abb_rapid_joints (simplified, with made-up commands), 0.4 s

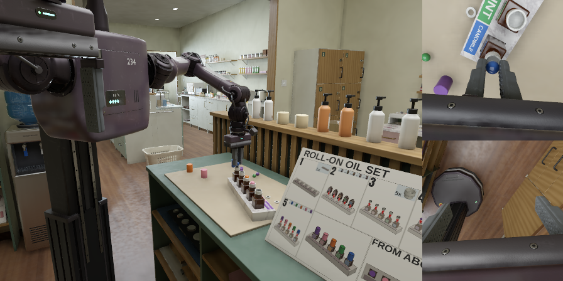R joints -5 131 15 106 -84 42 115, 402 -400 426, 0 0 -100, 0 -100 0, 110. L joints 51 102 -76 116 -65 -3 -107, 293 471 125, 0 0 -100, -51 -86 0, 17. Torso joints 860. Base. Camera 666 -571 478, -42 88 -23, 90 43 -1
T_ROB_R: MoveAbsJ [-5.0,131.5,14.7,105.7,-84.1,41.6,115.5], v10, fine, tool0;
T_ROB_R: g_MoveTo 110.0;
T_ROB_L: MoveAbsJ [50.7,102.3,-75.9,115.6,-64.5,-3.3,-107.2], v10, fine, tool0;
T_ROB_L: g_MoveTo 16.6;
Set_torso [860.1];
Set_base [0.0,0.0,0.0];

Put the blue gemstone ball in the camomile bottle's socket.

T_ROB_L: MoveAbsJ [49.7,101.5,-76.9,114.8,-62.8,-4.0,-107.6], v30, fine, tool0;
T_ROB_L: g_MoveTo 10.6;
